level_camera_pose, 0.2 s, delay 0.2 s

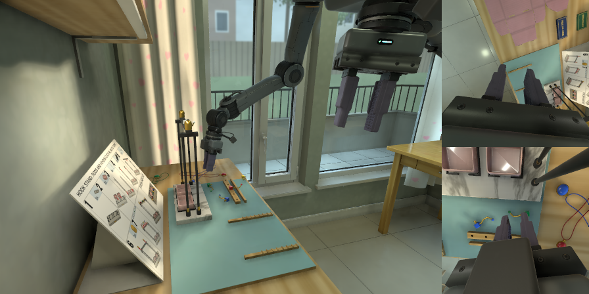R -61 358 870, -20 97 -13, -47 2 88, 21. L 206 68 339, -15 99 -6, -96 -13 25, 34. Base. Camera 472, -1 30 96, 100 2 0
R485590467480597487453502588021 L552517335485599494404487525034 B500500500

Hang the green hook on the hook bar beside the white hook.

R484599472496600506457493590021
